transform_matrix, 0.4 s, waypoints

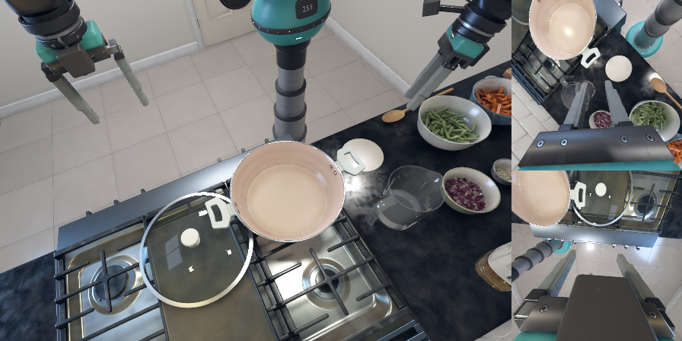R 297 -510 392, 0 1 -100, 0 -100 -1, 80. L 457 41 291, -5 -34 -94, -77 61 -18, 32. Camera 733 -398 720, -52 14 -84, 40 91 -9
right matrix: 1.000 0.000 -0.004 0.297 0.000 -1.000 0.009 -0.510 -0.004 -0.009 -1.000 0.392; gripper: 0.080
left matrix: -0.631 -0.774 -0.051 0.457 -0.718 0.608 -0.338 0.041 0.292 -0.177 -0.940 0.291; gripper: 0.032

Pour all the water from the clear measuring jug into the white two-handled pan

right matrix: 1.000 0.000 -0.006 0.297 0.000 -1.000 0.002 -0.514 -0.006 -0.002 -1.000 0.392
left matrix: -0.280 -0.960 0.029 0.485 -0.849 0.233 -0.475 0.062 0.449 -0.157 -0.880 0.271
